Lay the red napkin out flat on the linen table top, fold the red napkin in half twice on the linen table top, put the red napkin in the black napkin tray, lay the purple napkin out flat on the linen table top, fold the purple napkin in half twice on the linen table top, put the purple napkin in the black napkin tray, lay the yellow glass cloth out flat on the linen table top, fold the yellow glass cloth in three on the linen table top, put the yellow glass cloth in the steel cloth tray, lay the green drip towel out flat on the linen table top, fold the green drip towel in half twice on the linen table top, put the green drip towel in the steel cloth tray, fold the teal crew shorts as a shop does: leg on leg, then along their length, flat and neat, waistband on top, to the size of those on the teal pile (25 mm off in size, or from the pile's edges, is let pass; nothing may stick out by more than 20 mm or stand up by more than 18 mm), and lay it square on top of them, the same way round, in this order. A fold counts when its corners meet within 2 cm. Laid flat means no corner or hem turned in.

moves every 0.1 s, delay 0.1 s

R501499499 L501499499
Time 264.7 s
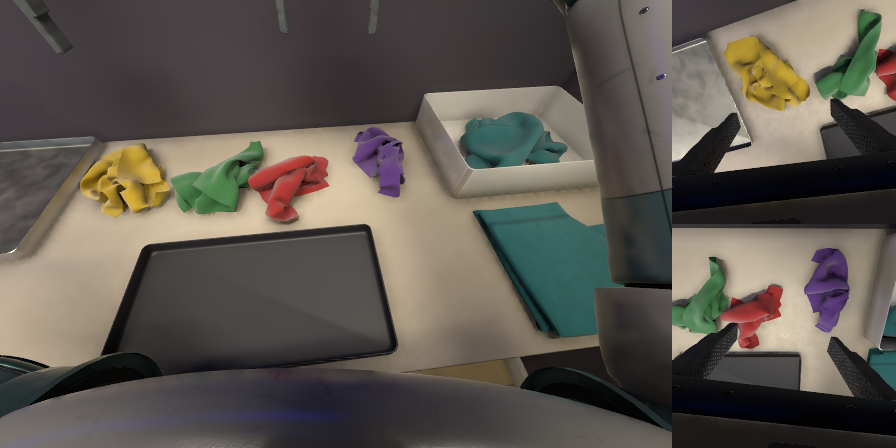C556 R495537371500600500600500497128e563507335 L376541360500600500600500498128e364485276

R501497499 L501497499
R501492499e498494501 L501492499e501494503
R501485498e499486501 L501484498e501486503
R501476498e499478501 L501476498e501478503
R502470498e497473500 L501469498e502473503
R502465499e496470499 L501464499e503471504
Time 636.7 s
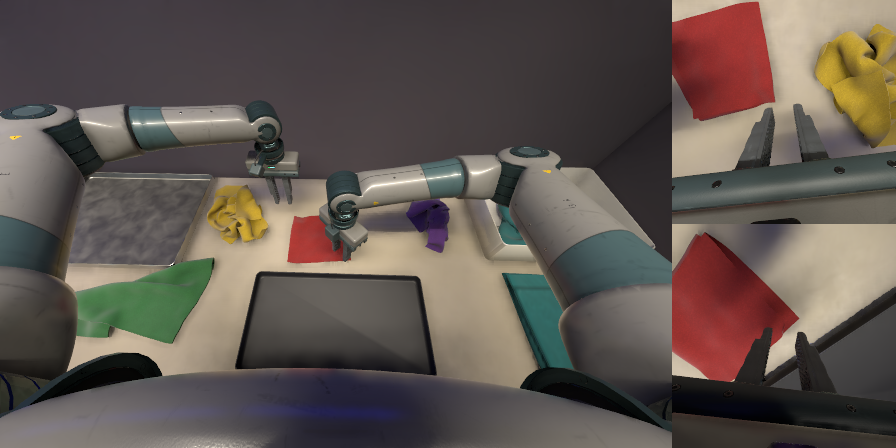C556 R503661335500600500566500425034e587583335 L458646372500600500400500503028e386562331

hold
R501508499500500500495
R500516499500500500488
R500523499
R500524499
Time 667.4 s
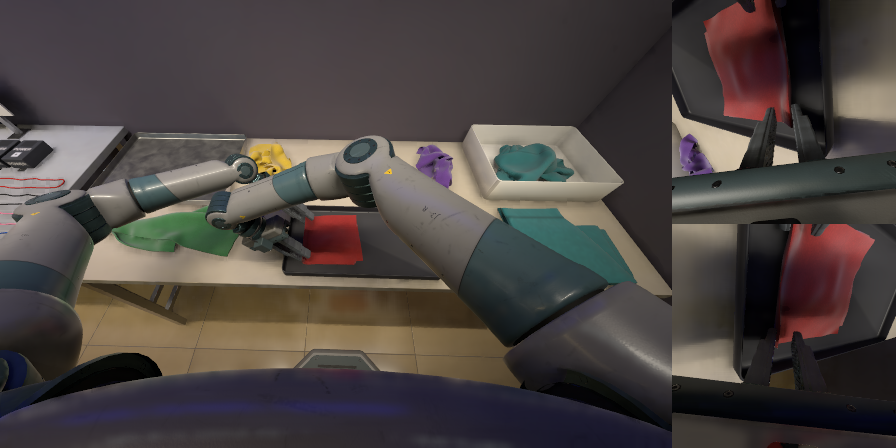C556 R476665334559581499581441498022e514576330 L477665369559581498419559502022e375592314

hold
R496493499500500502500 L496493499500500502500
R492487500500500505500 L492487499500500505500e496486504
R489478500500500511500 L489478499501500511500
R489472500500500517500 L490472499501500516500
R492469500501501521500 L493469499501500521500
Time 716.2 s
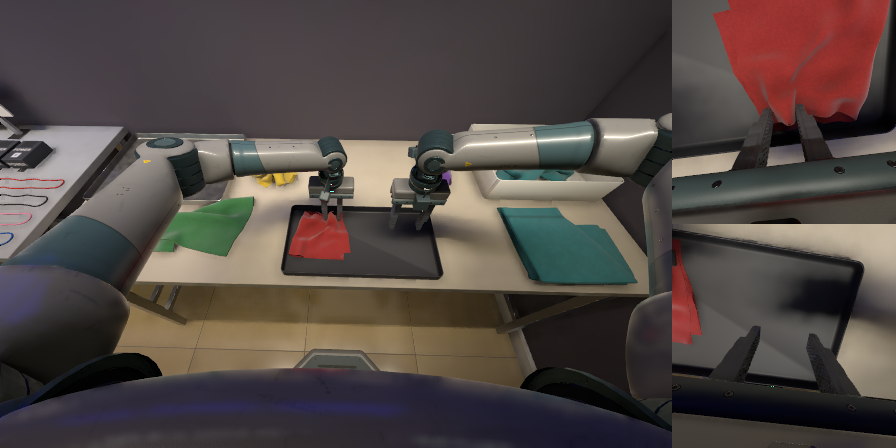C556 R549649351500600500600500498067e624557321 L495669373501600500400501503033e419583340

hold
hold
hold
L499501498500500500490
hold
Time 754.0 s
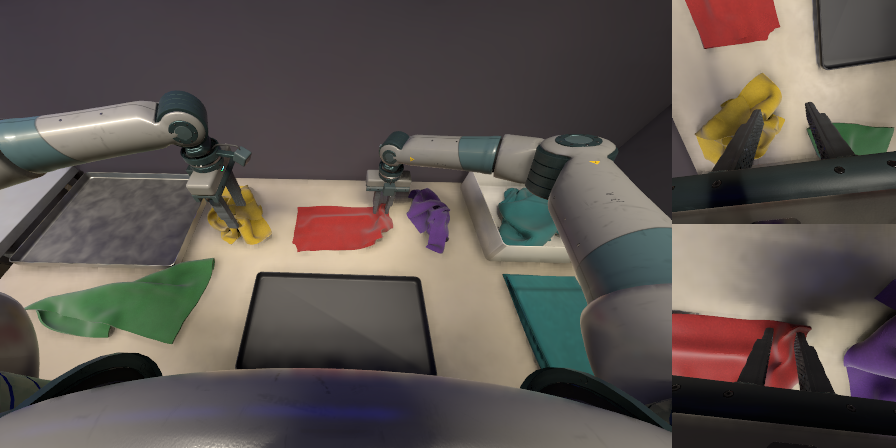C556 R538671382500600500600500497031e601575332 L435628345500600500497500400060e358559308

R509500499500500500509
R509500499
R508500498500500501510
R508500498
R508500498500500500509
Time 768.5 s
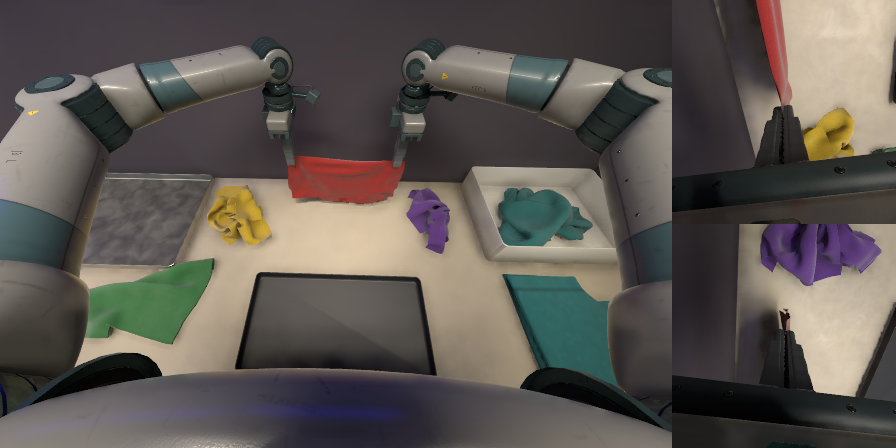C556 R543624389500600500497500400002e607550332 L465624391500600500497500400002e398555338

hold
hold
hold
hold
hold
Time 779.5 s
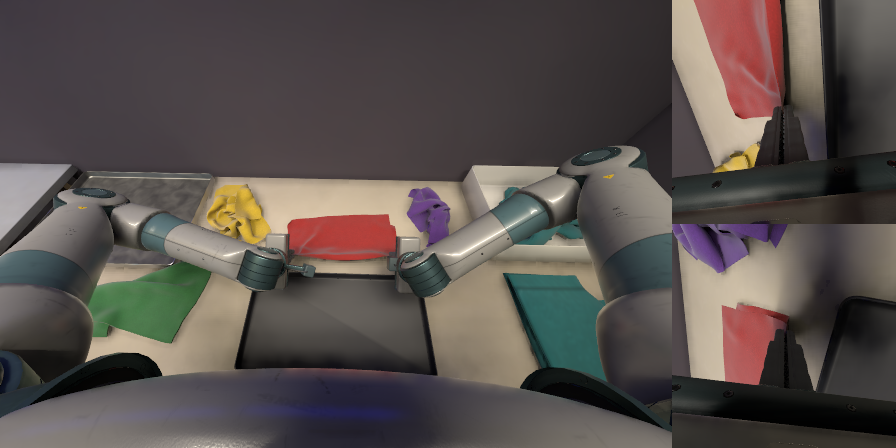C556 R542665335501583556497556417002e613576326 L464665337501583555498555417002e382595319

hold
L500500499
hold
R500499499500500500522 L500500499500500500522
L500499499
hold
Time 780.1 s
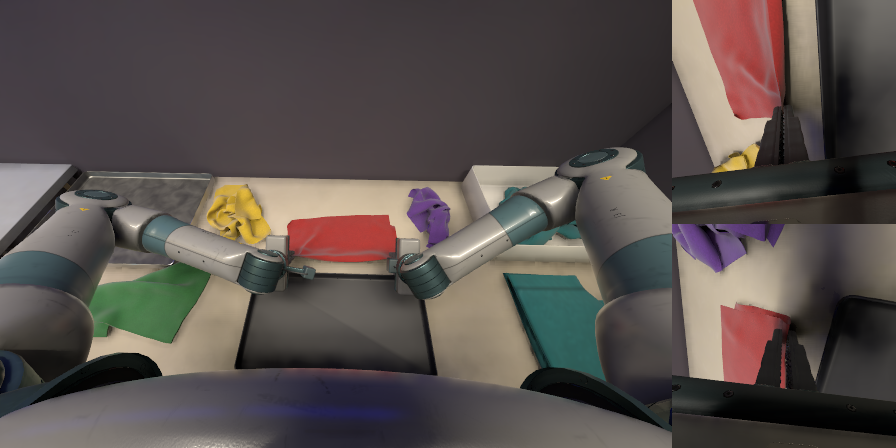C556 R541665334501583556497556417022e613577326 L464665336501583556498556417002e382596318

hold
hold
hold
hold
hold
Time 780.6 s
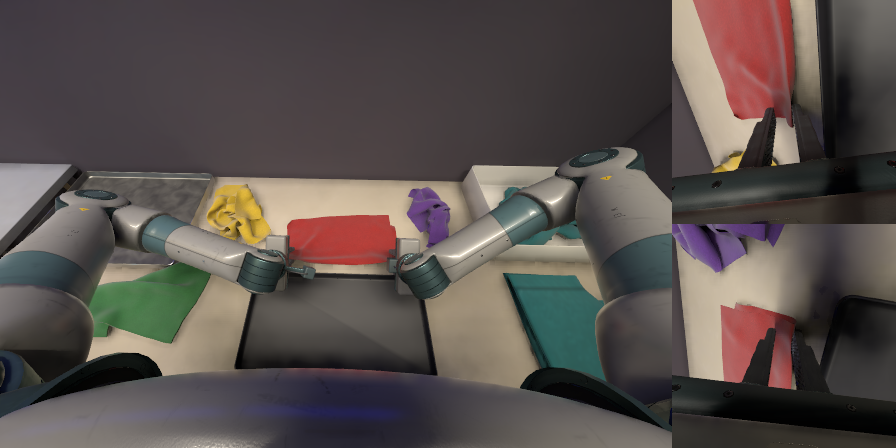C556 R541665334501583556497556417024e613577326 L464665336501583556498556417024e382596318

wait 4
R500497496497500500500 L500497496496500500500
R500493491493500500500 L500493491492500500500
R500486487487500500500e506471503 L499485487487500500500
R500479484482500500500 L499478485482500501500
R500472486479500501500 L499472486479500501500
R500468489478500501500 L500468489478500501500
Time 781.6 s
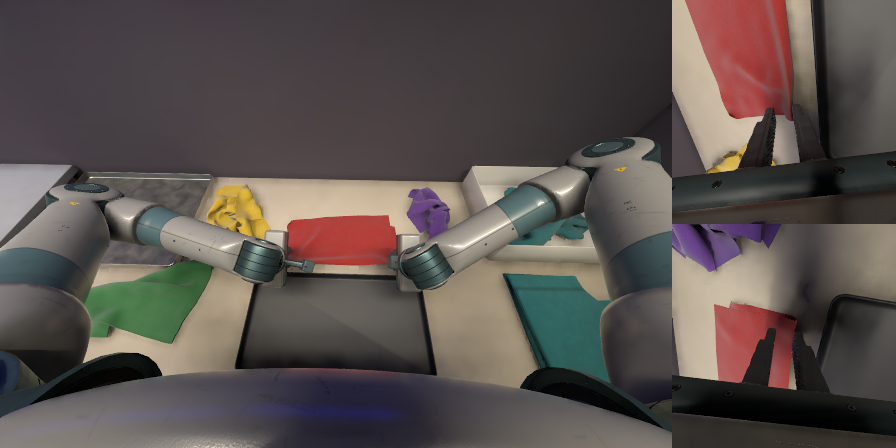C556 R542662331501589545498546411024e615571326 L464663333501589545498545411024e381591320

R500464497479500501500 L500465497479500501500
R499463506481500501504e507445498 L501463505481500501504e497473509
R499467516481501501500 L501467515482500500500e498461511
R499473523482502501509 L501473523482500500513
R501483533485506502500 L501482537485500500500
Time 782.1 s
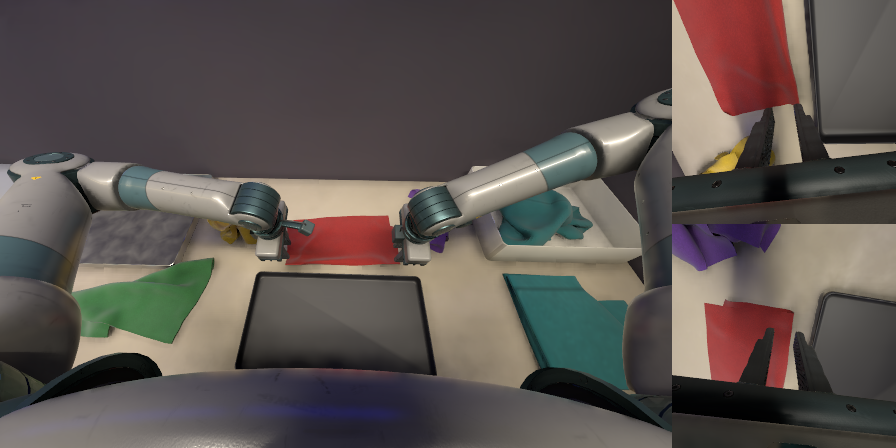C556 R542649331501598518497518402028e619549326 L464649333500598518497518402028e379577325

R504493540489509502509 L502491548489500500509
R508502544493511501500 L501498556493500500500
R509507544495511501504 L499502558496500500504
R508511537497509500500 L499504551497500500500
R506510528498506500500 L499504540
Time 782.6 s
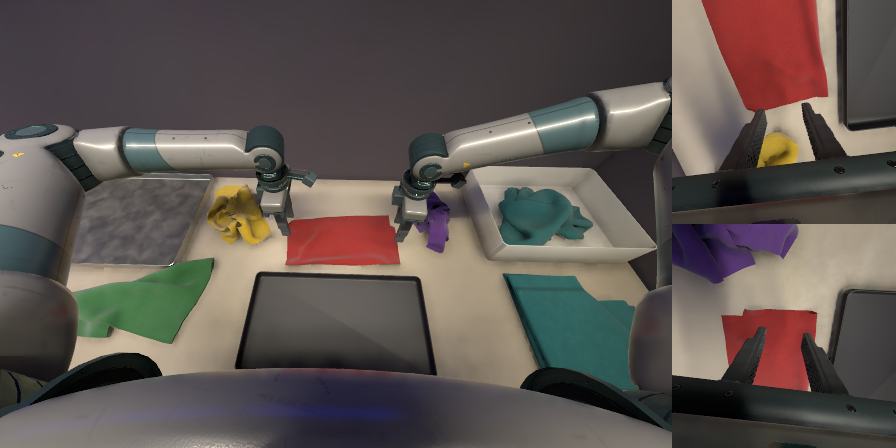C556 R543646347500600502486502401050e619545325 L464645352500600501497501400050e383568329

R504507516500504500500 L500502524
L500501511
hold
hold
R500500500500500500500
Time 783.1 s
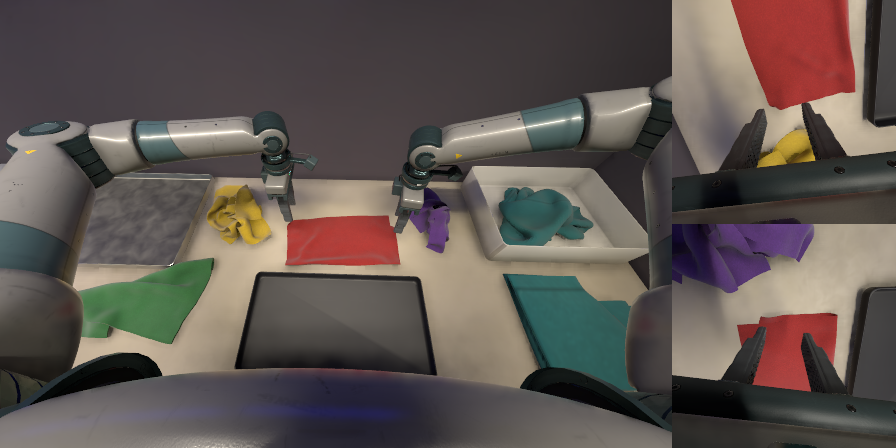C556 R545649354500600500480500402050e618547326 L464647362500600500497500400050e386569330

R500500500
hold
hold
R500506500500503500503e495503503
R500515502500508500495 Le501498501
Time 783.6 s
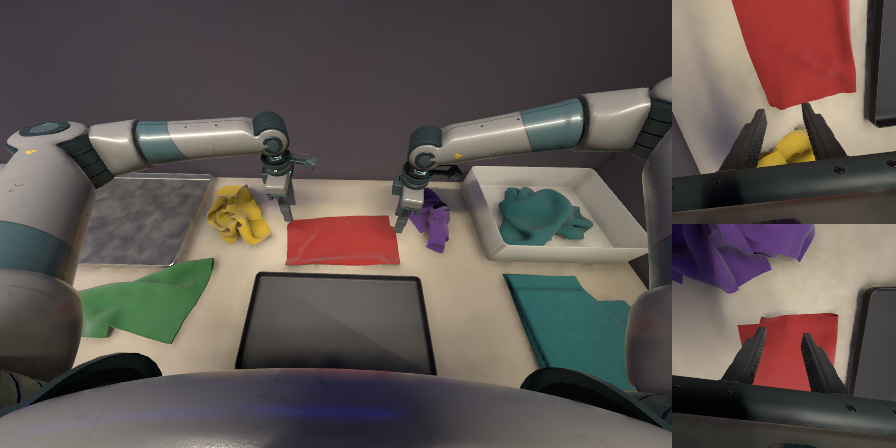C556 R545649354500600500480500402050e618547326 L464647363500600500497500400050e386569330

R500525504500514500500
R500532505499518500490
R500533504499519500500
R500530502500518500500
R500524500500512501500
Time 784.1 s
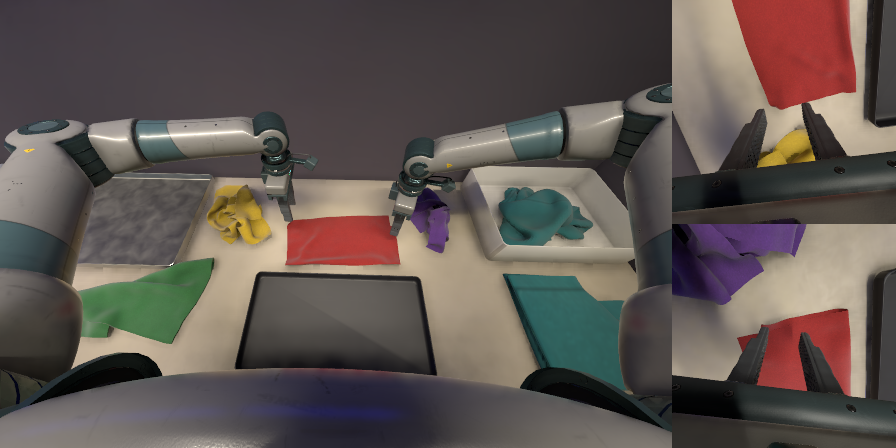C556 R545659356500600499462499408043e615553328 L464647363500600500497500400050e386568331

R500520499
R500517499
R500515499501501500500
R500513499
R500509499
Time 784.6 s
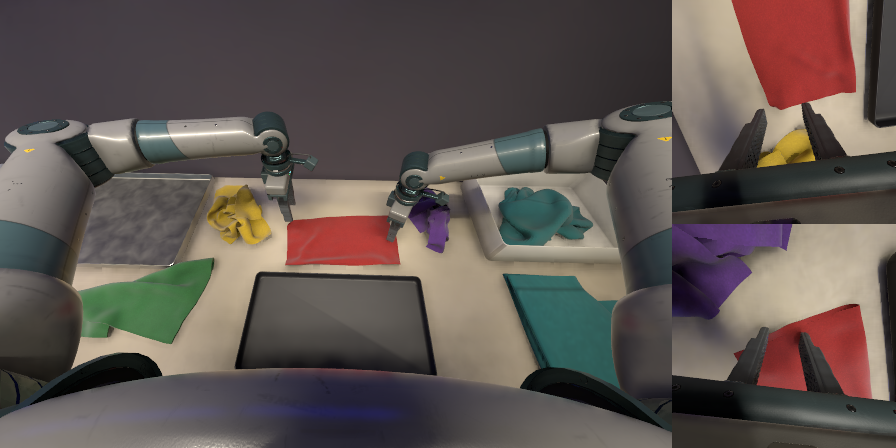C556 R545668357499600498452498412043e614559328 L464647363500600500497500400050e386568331

R500506499500500500500
R500502499
hold
hold
R500501497500496500504
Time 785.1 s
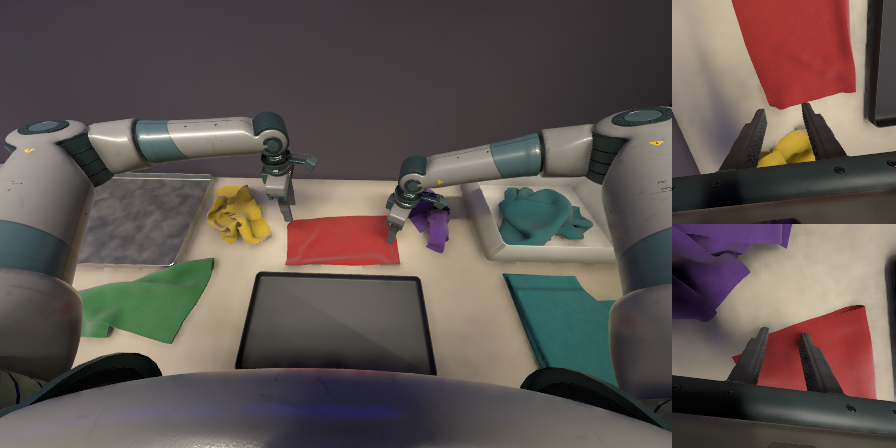C556 R545671357499600499452499412043e614561328 L464647363500600500497500400050e386568331

R501500496500492500509
R501500495500489500500
R502500494500489500505
R502500494500489500500
R502500494500490500506
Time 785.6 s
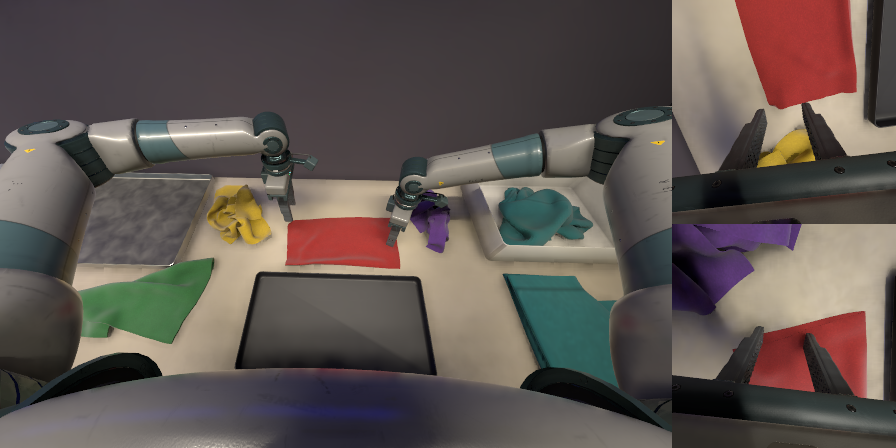C556 R545671355499600499462499407057e614561328 L464647363500600500497500400050e386568331

R502500494500491500500
R502500494500492499505e497497502
R501500494500492499500
R501500494500492500506
R501500494500493500500
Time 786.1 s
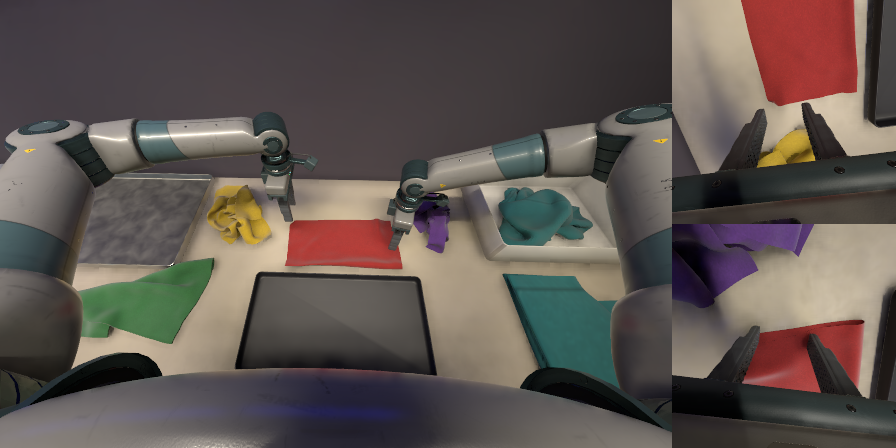C556 R546671354500600499474499403074e614560328 L464647363500600500497500400050e386568331

R501500494500494500505 L500499499
R501500494500494500500
R501500494500495500506
R502500494500495500500
R502500495500495500500
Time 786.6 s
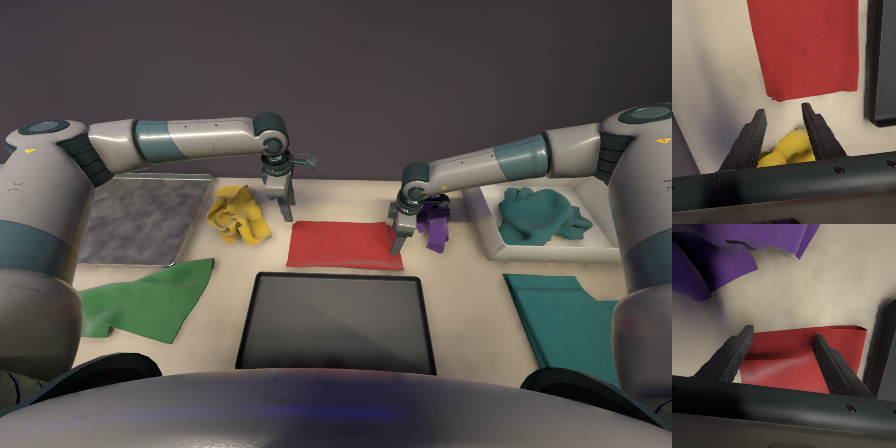C556 R546671352500600499483499402085e615559328 L464647363500600500497500400050e386568331

R501500496
hold
hold
hold
L502502499500497500494
R500498499 L504505499500493500483
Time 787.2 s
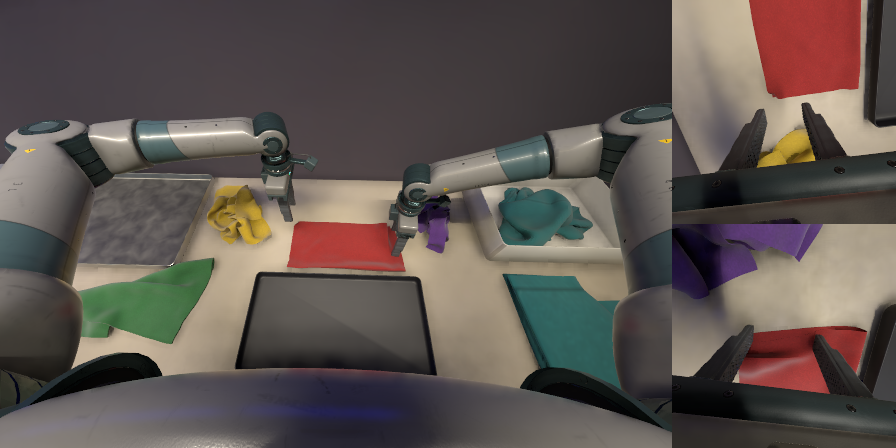C556 R547671351500600499486499401085e615559327 L464647363500600500497500400050e386568331

R500496499 L507510499500488500500
R500493499 L508514499500483500489
R500491499 L509516499500480500500
R500489499 L509516499500479500488
R500487499 L508516499500479500500
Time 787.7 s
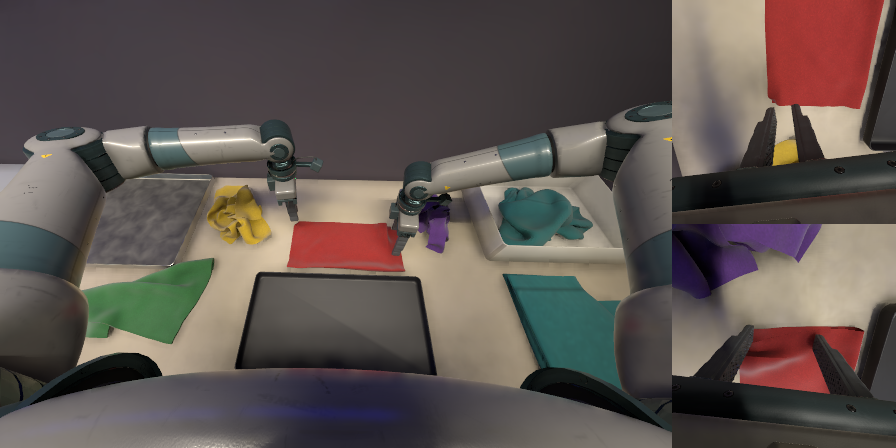C556 R547669351500600499486499401085e616558327 L467652363500600500517500402011e388572331

R500485499 L507516499500479500500
R498481500500498500500 L505518498500481500500
R496478501501497500500 L505518498501483500497
R493475503501495500500 L504517499501486500500
R492475503500495500500e494483504 L503516498500489500500e505510500
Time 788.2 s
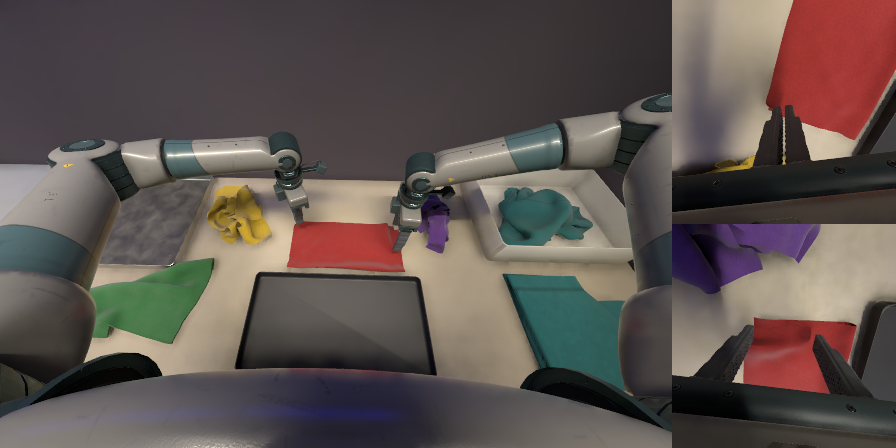C556 R546662351500600500488500401085e617555327 L469660362500600500544500410005e391578331

R490475504500495500500 L502513498500491500500
R490475504500496500500 L501512497500492500495
R489475504500496500500 L501510497501492500500
R489476504500497500500 L501509497500492500500
R491479504500497500500 L501507498500494500500
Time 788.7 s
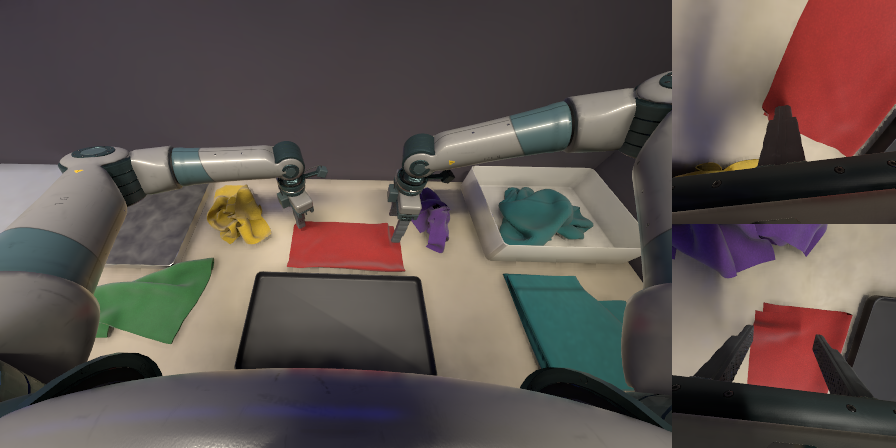C556 R542652353500600500495500400085e615547328 L470665362500600500555500417000e393581331

R493483503 L500505499500495500500
R496490501
R498494500
hold
hold
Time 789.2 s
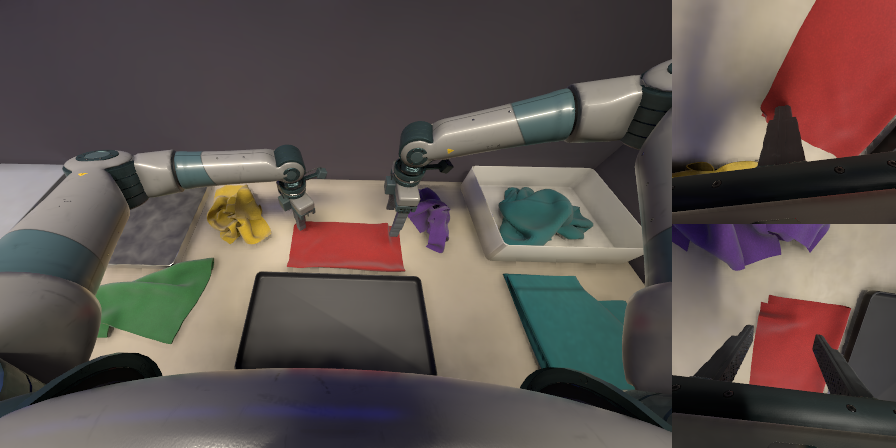C556 R540646354500600500497500400085e613544329 L470667362500600499560500420000e393583331

hold
R503504499500503500495 L499497499500502500514
R507510499500507500482 L497494499500504499515
R513517499500513500500 L494490499500506499500
R517522499500518500488 L493489499500508499511
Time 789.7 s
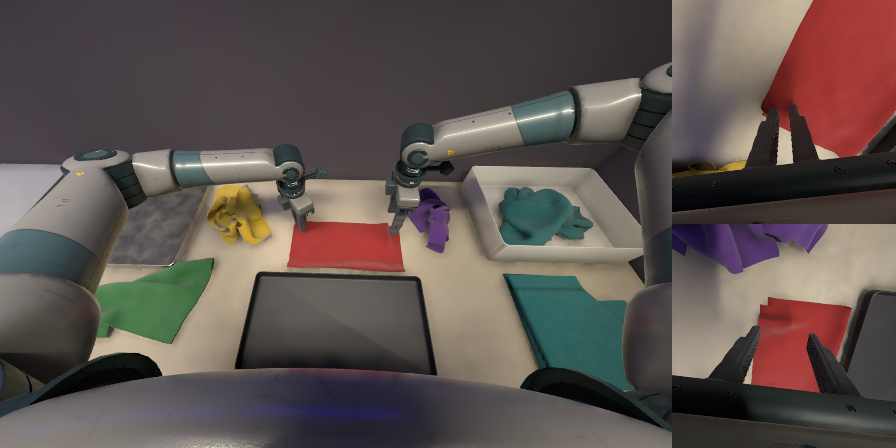C556 R541648354500600500492500400067e614545328 L470666362500600499558500418015e393582330

R518524498500521500500 L493490499500509500500
R516525498500522500489e507515496 L493492499499510500509
R512523498500522500500 L494494499499510500500
R508521498499520500500 L495497500499509500500
R504519499500514500500 L496500500500507500500
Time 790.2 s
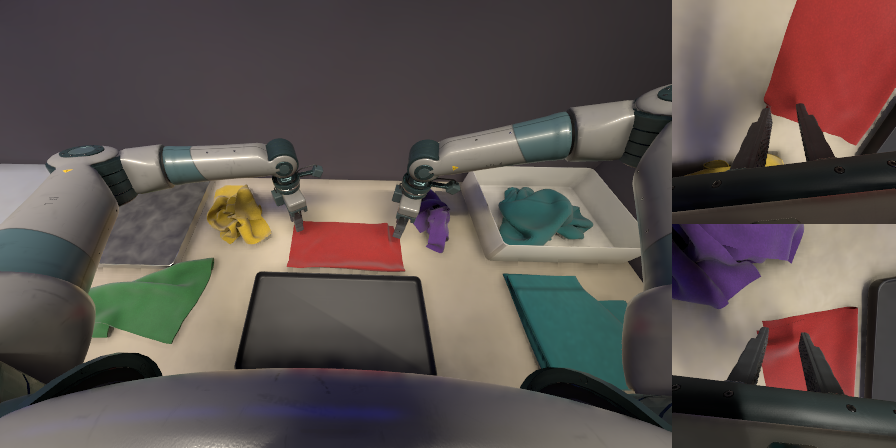C556 R547658354500600499464499407044e617551326 L467663362500600499546499411035e389580330

R502518499 L497503500
R501516499 L498507500
R500514499500501500500 L498511500
R499511499 L499512500
R499507499 L499510500
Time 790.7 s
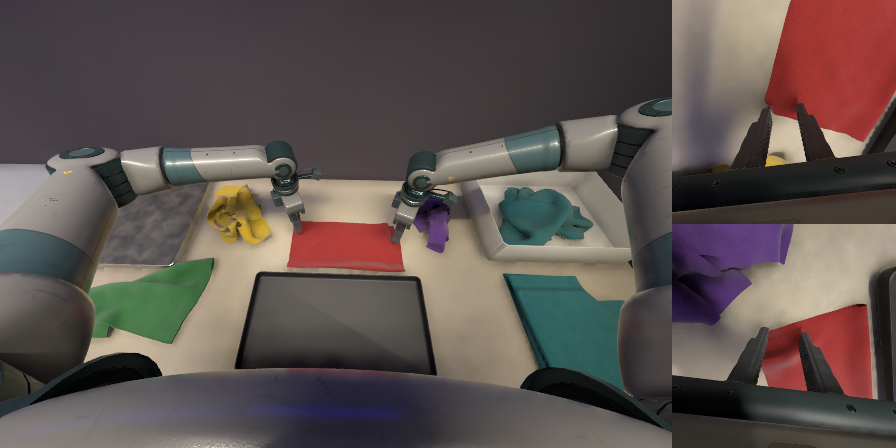C556 R548666354500600499455499411044e617556326 L466665362500600499542499409035e389580329

hold
R500501499
hold
hold
R500503499 L500503499
R500506499 L500507499
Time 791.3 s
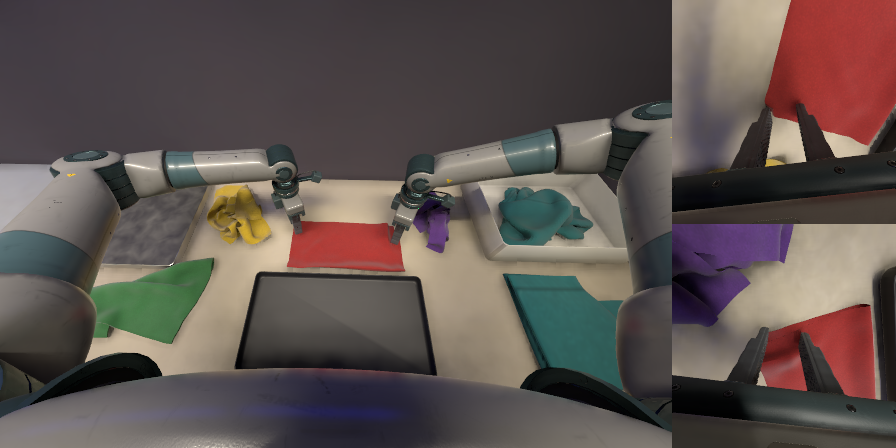C556 R548667354499600499455499411044e617557327 L466668362500600499542499409035e390582329

R500509499 L500509498
R500510499 L500509498
R500507499 L500507499
hold
R500501499
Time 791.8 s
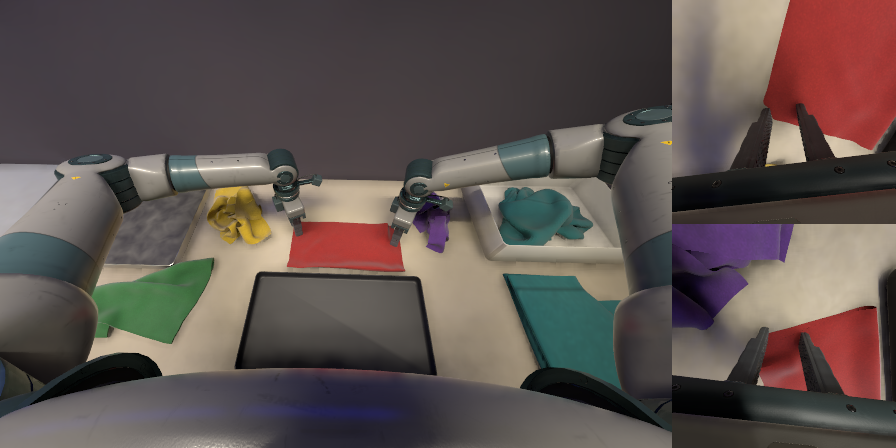C556 R548671354499600499455499411044e616560327 L466671362500600499542499409035e390583329

hold
hold
R500501498500498500503 L500502498499501500504
R501500497500495500507 L500502497499503500507
R501500496500494500500 L500502497500505500500
R501500496500493500504 L499502497500505500503
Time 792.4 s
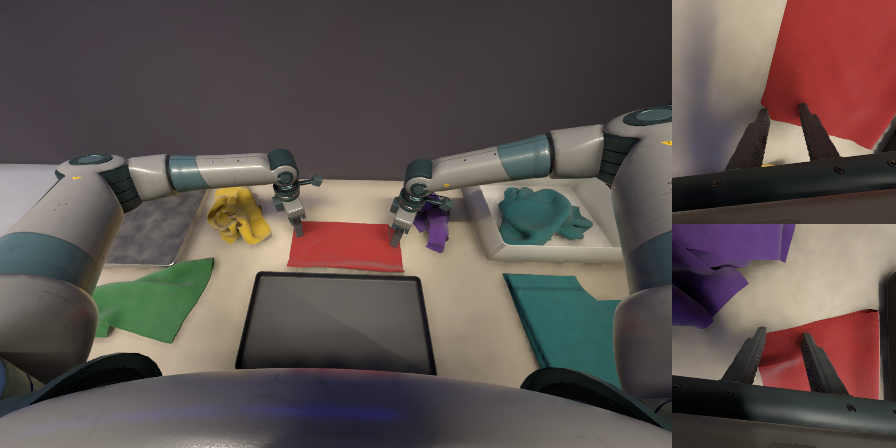C556 R548671354499600499457499409050e616560327 L466670362500600499541499409042e390584329

R500500496500494500500 L499502496500505500500
R500500496500494500500 L499502496500504500500
L500502496499503500500
L500502497499502500500
hold
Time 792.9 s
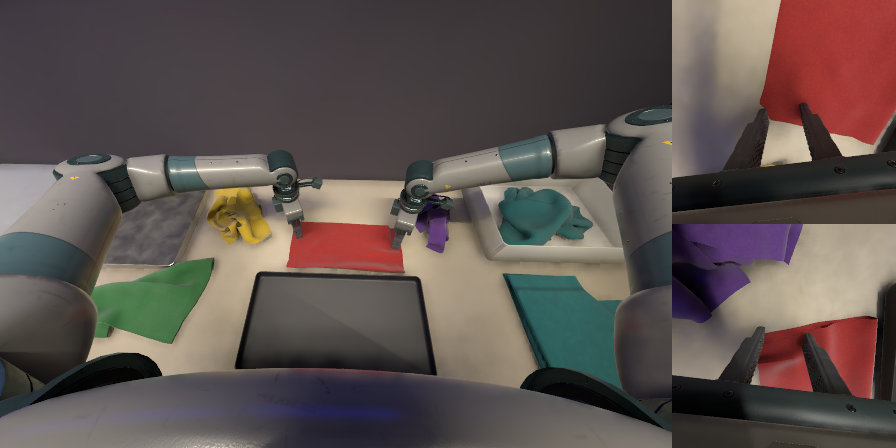C556 R548671353499600499465499406054e617560327 L466670362500600499535499406045e390583329

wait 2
R500496499 L499497498
R500491499 L499492498
R500486499e500489501 L499488498
R500484499 L500485499e500490503
R500488499 L500488498
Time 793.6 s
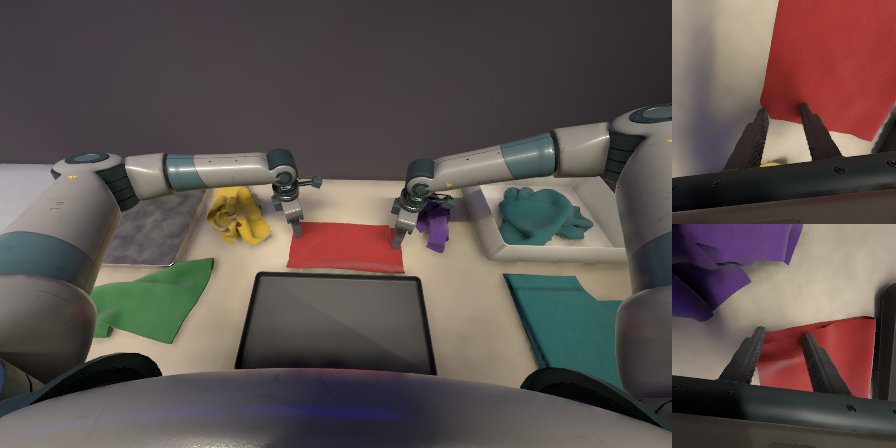C556 R548668352499600499465499406054e617558326 L466669361500600499535499406045e389582329

L500493499
hold
hold
R500499499
hold
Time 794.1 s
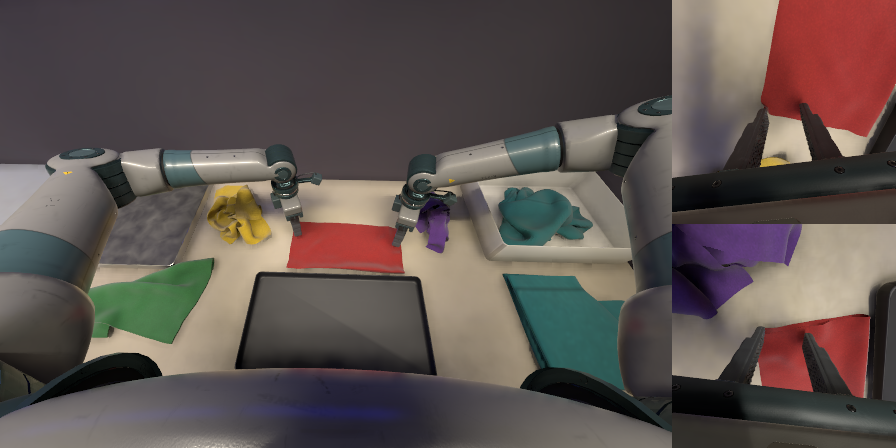C556 R548666353499600499465499406054e617556326 L466667361500600498535498406045e389580329

R499497498500498500505 L500498499500499500493
R497493497501496500500 L502498500500496500500
R494487496501492500503 L503498502501492500486
R490481495501487500500 L505498504501489500500
R488477493500483500506 L505498505501486500485
